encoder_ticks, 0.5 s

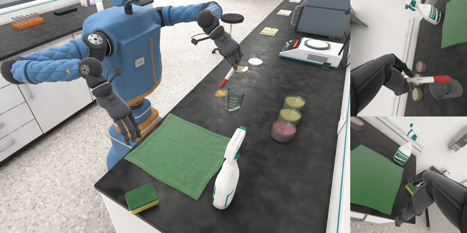R joints 67 100 -49 121 76 -67 41, 440 -489 163, 2 0 -100, 97 -23 2, 96, tips 17 -13 122, 29 106 123, 6 107 125, -18 107 121. L joints 109 10 -85 84 52 -79 30, 636 -10 238, 40 35 -85, -78 61 -12, 4, tips 16 -31 124, 25 -58 125, 6 -44 66, -13 -41 59. Torso joints 319. Camera 897 -882 693, -42 64 -64, 85 53 -2
2812,3185,1486,3429,2916,1291,2511,96,17,-13,122,29,106,123,6,107,125,-18,107,121,3286,2163,1083,3007,2637,1154,2388,4,16,-31,124,25,-58,125,6,-44,66,-13,-41,59,319

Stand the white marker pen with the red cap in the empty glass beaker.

2811,3185,1484,3429,2914,1294,2512,96,17,-13,122,29,106,124,6,107,125,-18,107,121,3300,2151,998,3043,2460,1111,2462,0,18,-37,122,23,-52,123,6,-44,67,-13,-41,59,320
